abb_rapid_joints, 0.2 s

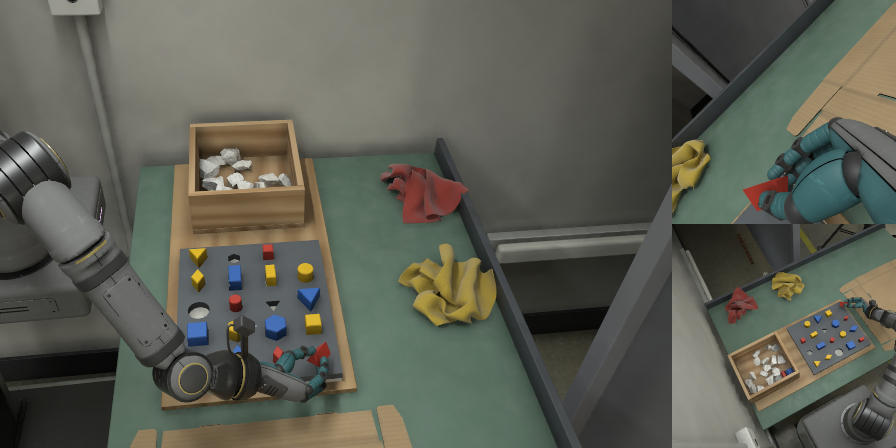R joints 61 53 14 94 87 42 -41, 525 -261 75, 61 73 -30, 61 -68 -41, 10, tips 13 27 104, 18 50 105, 4 49 105. Torso joints 504. Base. Camera 421 -851 897, 15 72 -67, 99 -16 5
MoveAbsJ [60.8,52.9,14.3,93.9,87.4,42.5,-40.7], vmax, fine, tool0;
g_MoveTo 9.6;
Set_thumb [12.9,27.4,104.2];
Set_index [17.9,49.7,104.9];
Set_middle [3.8,49.5,104.9];
Set_torso [503.7];
Set_base [0.0,0.0,0.0];

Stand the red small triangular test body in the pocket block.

MoveAbsJ [60.3,51.5,13.9,93.5,83.9,44.3,-47.8], vmax, fine, tool0;
g_MoveTo 0.0;
Set_thumb [13.6,31.1,103.2];
Set_index [17.7,47.6,104.5];
Set_middle [3.9,48.2,104.4];
